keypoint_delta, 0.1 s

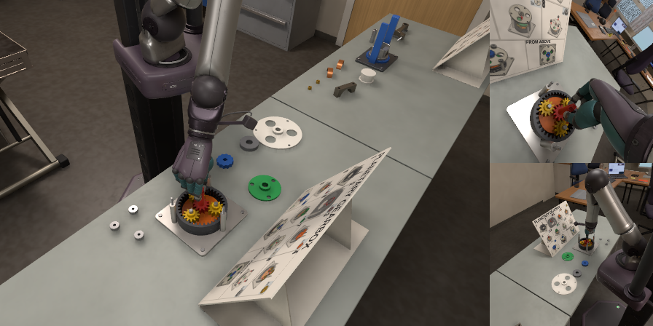R -63 644 532, -1 100 1, -24 0 -97, 3, tips 15 34 124, 16 60 125, 7 45 63, -10 42 56, -22 41 51. Base. Camera 1518, 5 71 70, 100 -7 0

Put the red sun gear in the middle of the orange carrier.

R500505500499501495501501504t501512496i502489496m500500500r500500501l500500500
